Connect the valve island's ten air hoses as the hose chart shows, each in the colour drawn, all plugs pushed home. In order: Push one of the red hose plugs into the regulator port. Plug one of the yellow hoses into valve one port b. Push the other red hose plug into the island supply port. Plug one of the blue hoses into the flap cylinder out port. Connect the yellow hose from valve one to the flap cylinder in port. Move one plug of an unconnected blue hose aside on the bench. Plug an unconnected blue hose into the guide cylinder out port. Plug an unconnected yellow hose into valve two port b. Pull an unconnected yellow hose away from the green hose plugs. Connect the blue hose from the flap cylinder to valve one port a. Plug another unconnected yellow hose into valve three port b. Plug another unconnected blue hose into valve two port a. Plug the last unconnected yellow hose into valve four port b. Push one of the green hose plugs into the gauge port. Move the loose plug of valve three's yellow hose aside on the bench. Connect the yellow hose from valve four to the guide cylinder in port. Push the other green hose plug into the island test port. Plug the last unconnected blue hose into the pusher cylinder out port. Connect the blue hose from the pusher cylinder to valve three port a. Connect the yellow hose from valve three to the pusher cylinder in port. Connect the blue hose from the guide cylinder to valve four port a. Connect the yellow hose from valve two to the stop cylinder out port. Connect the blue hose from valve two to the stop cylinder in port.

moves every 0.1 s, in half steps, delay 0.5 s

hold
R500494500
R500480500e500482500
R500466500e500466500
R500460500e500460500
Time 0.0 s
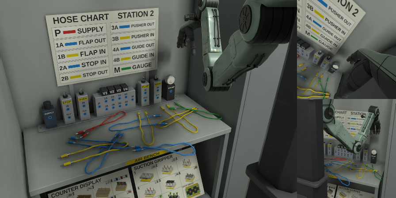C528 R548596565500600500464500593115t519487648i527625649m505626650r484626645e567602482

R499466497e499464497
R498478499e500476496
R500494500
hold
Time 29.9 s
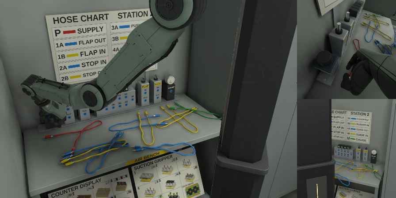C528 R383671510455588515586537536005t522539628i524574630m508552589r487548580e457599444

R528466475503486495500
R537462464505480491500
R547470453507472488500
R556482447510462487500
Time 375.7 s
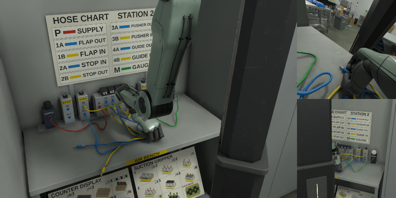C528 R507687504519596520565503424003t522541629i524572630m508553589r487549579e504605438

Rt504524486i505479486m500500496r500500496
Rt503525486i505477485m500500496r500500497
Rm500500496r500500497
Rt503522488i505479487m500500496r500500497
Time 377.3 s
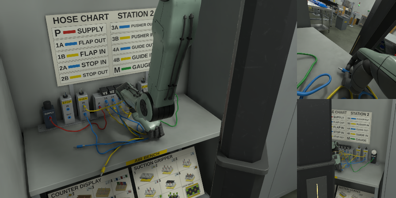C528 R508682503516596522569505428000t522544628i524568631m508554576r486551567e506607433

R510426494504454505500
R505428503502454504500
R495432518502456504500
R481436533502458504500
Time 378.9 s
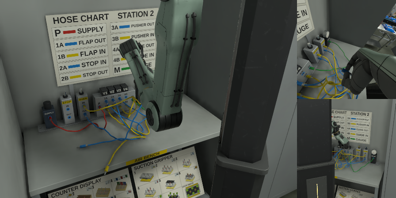C528 R492636527473594520594520529000t522544628i524568631m508554576r486552567e509608428

R471534543500492504500
R481546529
R491556516
R496560507
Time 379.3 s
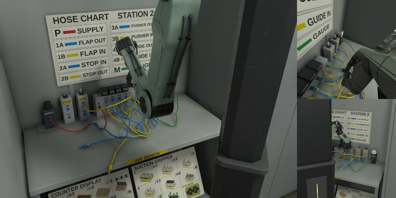C528 R480640543467593515589525539000t522544628i524568631m508554576r486552567e504604441

R498560503
R498558503500500500500
R497552505
R498538503
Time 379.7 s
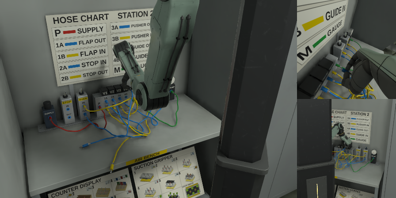C528 R475649550464593513586527542000t522544628i524568631m508554576r486552567e502602447

R499524502
R500514500
R500506500
hold
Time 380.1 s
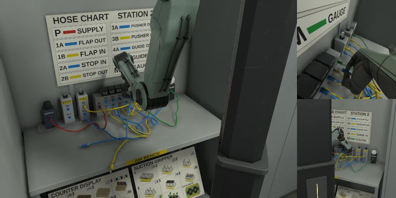C528 R475662551464593513586527542000t522544628i524568631m508554576r486552567e502602447

hold
hold
hold
hold
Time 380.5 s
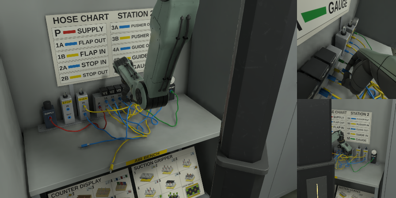C528 R475665552464593513587527542000t522544628i524568631m508554576r486552567e502602447

R498500508
R495500513
R494498515499498502500
R495500513
R495500513
R494498515
R494498515
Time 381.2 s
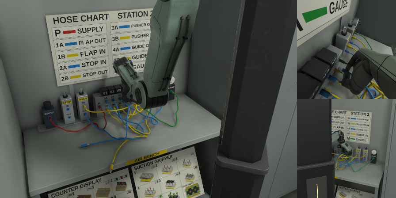C528 R474665553464592513587527542000t522544628i524568631m508554576r486552567e501601449

R492500514
R490498517
R486496520
R486496520
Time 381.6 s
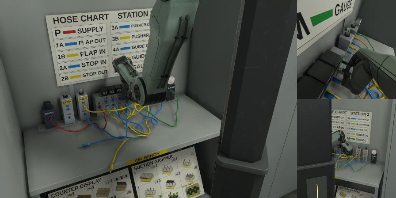C528 R473665556464592512586528543000t522544628i524568631m508554576r486552567e500599452

R483494522
R481494526
R480494528
R483494522
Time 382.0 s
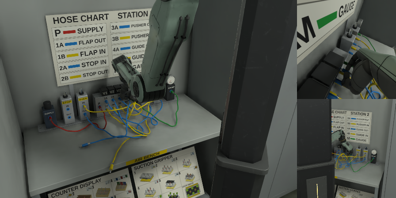C528 R472665558464592512586528542000t522544628i524568631m508554576r486552567e499598455

hold
hold
R493496508
R501500498500500500500t504519489i504481488
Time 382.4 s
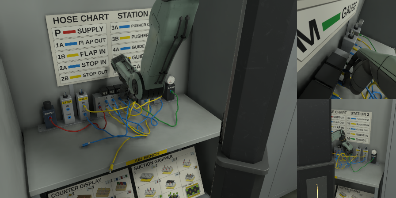C528 R471665560464593512586528542000t520544627i524568631m508554576r486552567e498597457

R502500497t501507497i501493497
Rt499500500i500501500
Rt500499500
Ri500501500
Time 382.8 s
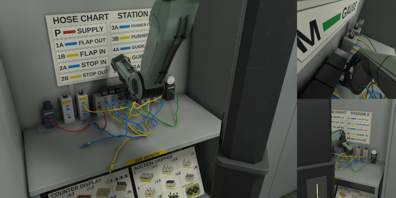C528 R471665560464592513586528542000t520544628i524568631m508554576r486552567e498597456

Rt500499500
Rt499497500i499503500
Rt499496499i499504499
R501500498t499496499
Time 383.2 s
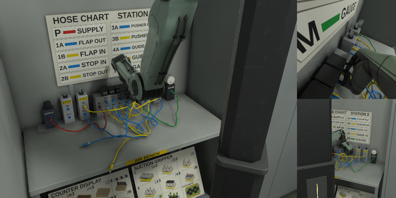C528 R471665559464592512586528542000t520543628i524570631m508554576r486552567e498597456

Rt501498500m500499503r500499503
Ri500501500m500499507r500497507
R500492500t502500501m500500507r500497508
R502480497t501500501m499500507r500498507
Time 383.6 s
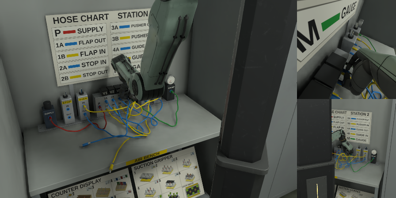C528 R471665559464593512586528542004t520540628i524573631m508554576r486552567e498597456

R502460492501498498500m499499506r500500505
R504440489505498496500m500499505r500500504
R504420481507494492500
R501408473508488491500m500500502
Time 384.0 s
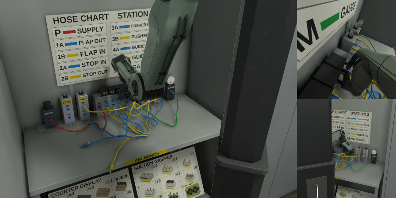C528 R471665559464593512586528542006t521538628i524574630m508553581r487549572e498597456

R497418457508478491500
R494442439508466491500
R487470419507450492500
R481488404506440494500
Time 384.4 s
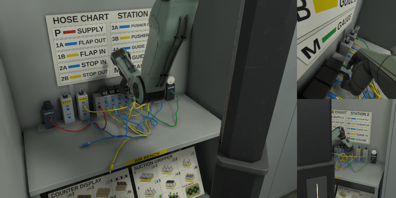C528 R472652556467593514586524545006t522538628i524575630m508552588r487548579e499600451

R481498397505436496500
R479502396505434499500
R479504396505432499500
R481506397505432499500
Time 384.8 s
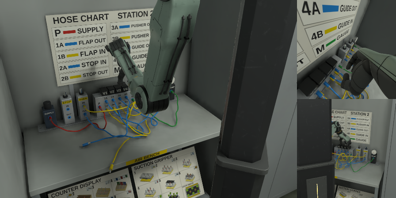C528 R471638544470594512573515566006t522538628i524575630m508552589r487548580e503605438

R482516402505434499500
R485526409504434500500
R489534415503434502500
R489540422503436502500
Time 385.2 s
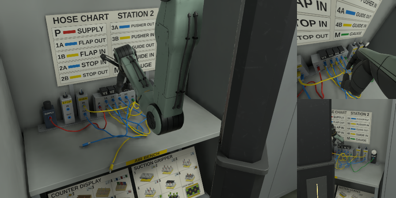C528 R466638520470595502533509594006t522538628i524575630m508552589r487548580e513609416

R490544425502436501500
R492544426502436501500
R491544423503436502500
R490548421503434502500
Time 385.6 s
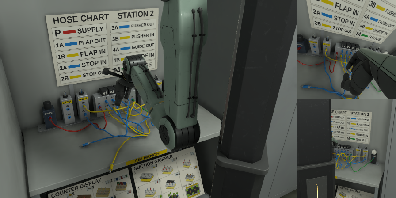C528 R463643500473596491484505599006t522538628i524575630m508552589r487548580e521609399

R492548426503436502500
R494552430502438504500
R496556435501442503500
R497560445500446500500
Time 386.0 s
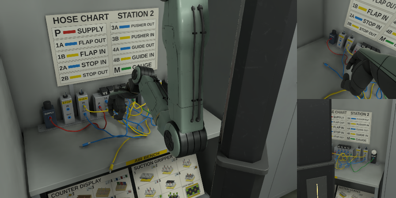C528 R461652483480596482440502580006t522538628i524575630m508552589r487548580e523607391

R499560453500452500500
R501558457500456500500
R500544468500466500500
R500528479500478500500
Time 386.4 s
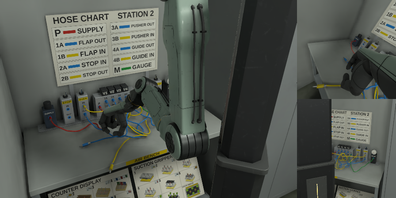C528 R460664467489597478410500544006t522538628i524575630m508552589r487548580e523607389

R500514488500488500500
R500504496
hold
hold
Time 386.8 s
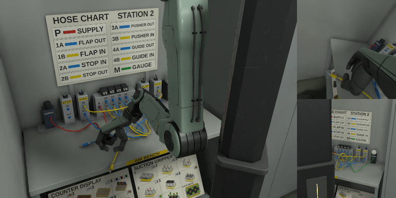C528 R461675458497597476401500513006t522538628i524575630m508552589r487548580e523607393

R501516487500500504500i500499500
R501532475500500509500
R501540470500502509500
R500540477500502507500
R501532487
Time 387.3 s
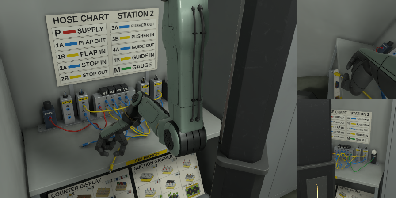C528 R461677456498597476400500507006t522538628i524575630m508552589r487548580e522608394

R500520496501500503500
R500510500
hold
hold
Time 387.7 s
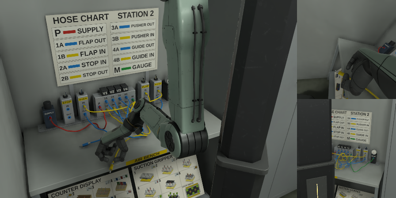C528 R461684451493597476400495508006t522538628i524574630m508552589r487548580e523607390

Rt501501500i500499500
R500502500t500504500i500496500
Rt500504500
Rt500504500i500496501
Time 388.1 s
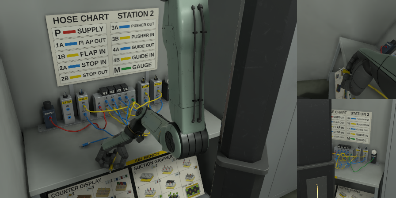C528 R460688450491597476401492508005t522538628i524574630m508552589r487548580e523607390

Rt500498500i500499501
Rt501508496i501492496m500500498r500500499
Rt503518490i504484490m500500496r500500496
Rt504526484i505478485
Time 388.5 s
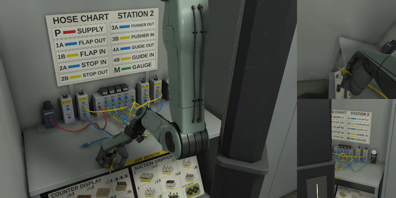C528 R460688450491597476401493508002t522541628i524572630m508552589r487548580e523607390

Rt503522487i504480488m500500496r500500496
Rt503519490i504482490m500500496r500500497
Rt502515493i503485492m500500496r500500497
Rt502511495i502489495m500500496r500501497
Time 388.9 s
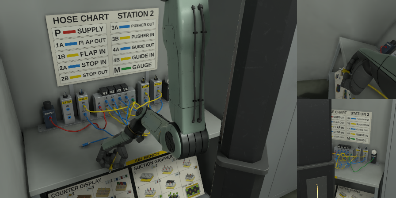C528 R460688450491597476401493508000t522543628i525569629m508552588r487548579e523607390

Rt502510495i502490495m500500496r500501497
Rm500500496r500501497
R499494502
R497486501m500501498r500501497
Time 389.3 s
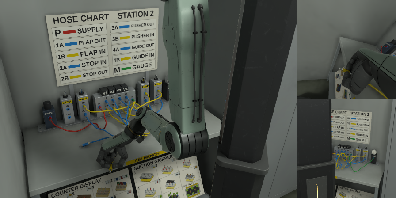C528 R460688450491597476401493508000t522544627i525568629m508552583r487548574e523607390

R491474504499502497500
R481464510499502495500
R467458521500506493500t502512494i502488493m500501499r500502499
R459456532498510492500t502515493i503486492
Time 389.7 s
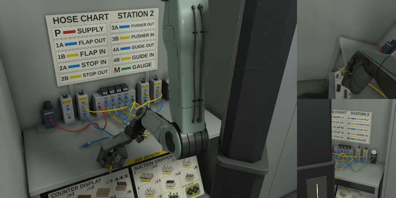C528 R460688450491597476401493508000t522544628i525568630m508553578r487549570e523607390

R452458539495516493500t502512494i502488493
R450460543495520493500t502514493i501486492
R452462544495526493500t503517490i500484490
R455464543496532495500t504520489i504481488
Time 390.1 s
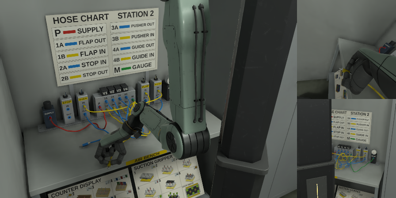C528 R457682452493597476401496510000t522544628i525568630m508554576r487550567e524607392

R459468539497542498500t504522487i505479486
R462472534497552498500t505524485i505477484
R468476528498554499500
R473480524500552500500t504524485
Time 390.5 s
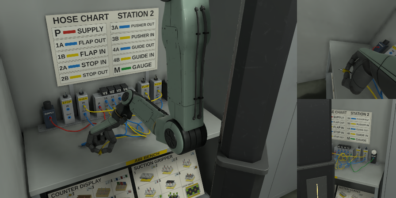C528 R447673461497596474403503523000t522544628i524568630m508554575r487552567e522609400

R475484523500552500500
R475484523500550500500
R476482521500550500500
R476484521500550500500
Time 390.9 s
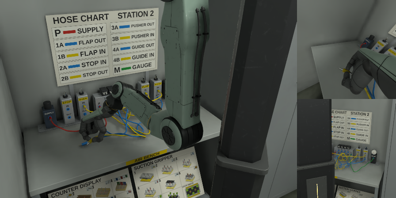C528 R438666469490596472416507554000t522544628i525568630m508554575r487552567e522609402

R476486521500550500500
R476488521498550499500
R478490522498552499500
R478494527500556500500
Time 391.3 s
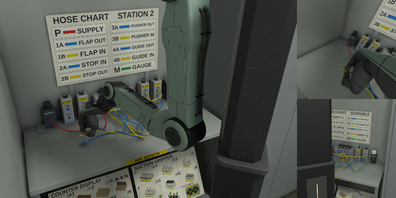C528 R432662474481595477443508582000t522544628i525568630m508554575r487552567e524609403

R478498527500558500500
R478498527498562499500
R479498529498566499500
R476498530498568499500
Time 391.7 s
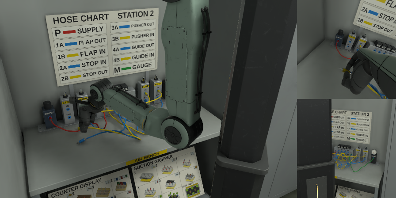C528 R427659480473595485479509597000t522545628i525568630m508554575r487552567e520609408

R475498532498568499500
R475498532498566499500
R478500527498558499500
R485500519499542497500
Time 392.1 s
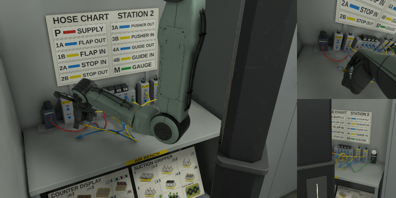C528 R422658486469595498524510597000t522545628i525568630m508554575r487552567e509609415

R491498511499528497500
R497498505
Rt504521488i505478485
Rt504519490i504481487
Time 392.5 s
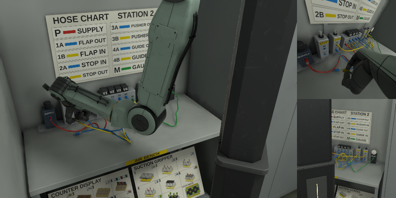C528 R416658494471595513568511573000t522545628i525568630m508554575r487552567e490605424

Rt503515493i503484490m500501498r500501499
Rt503511495i503488492
Rt502509496i501489493m500500499
Rt503510495m500499501r500499500
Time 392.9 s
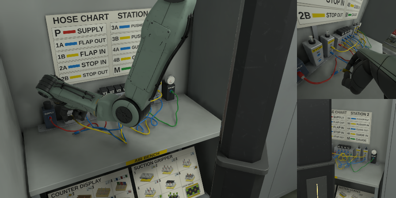C528 R415658496475595518579510560000t522545628i525568630m508554575r487552567e485603426

hold
hold
hold
Rt503512495i502488493m500500501r500500501
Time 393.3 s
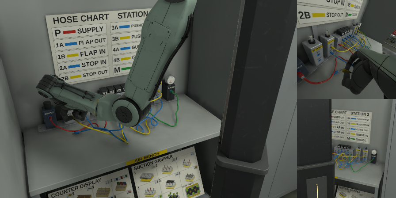C528 R415658496475595518579510560000t522544628i528568630m508555574r487553566e485603426

Rt503510495i502489493
hold
hold
hold
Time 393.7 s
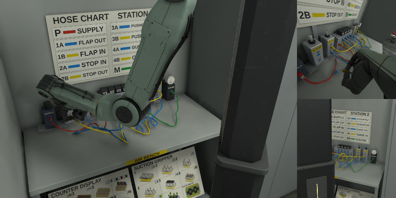C528 R415658496475595518579510560000t522544628i525568630m508554575r487552566e485603426

hold
hold
hold
hold
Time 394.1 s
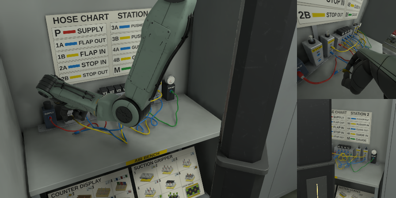C528 R415658496475595518579510560000t522544628i525568630m508554576r486552567e485603426

hold
hold
hold
Rt502511495i503488492
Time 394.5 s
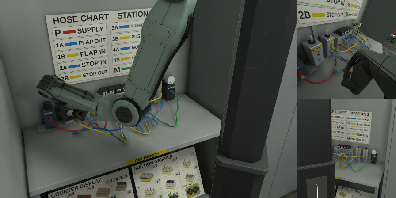C528 R415658496475595518579510560000t522544628i525568630m508554576r486552567e485603426

hold
Ri502488493
hold
hold
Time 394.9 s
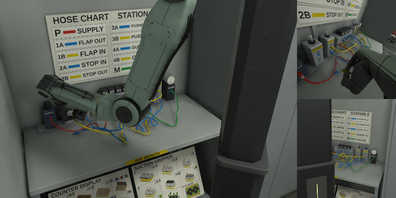C528 R415658496475595518579510560000t523544628i525568630m508554576r486552567e485603426

Ri502488492
Ri502488493
Rt501510496i502489493
hold
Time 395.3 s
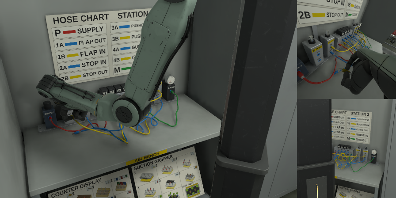C528 R415658496475595518579510560000t523544628i525568630m508554576r486552567e485603426

hold
hold
Rt502513494i503486491
Rt502511495i503488492
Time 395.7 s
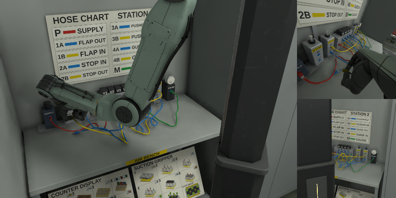C528 R415658496475595517579510560000t523544628i524568630m508554576r486552567e485603426

hold
hold
Rt502510496
hold
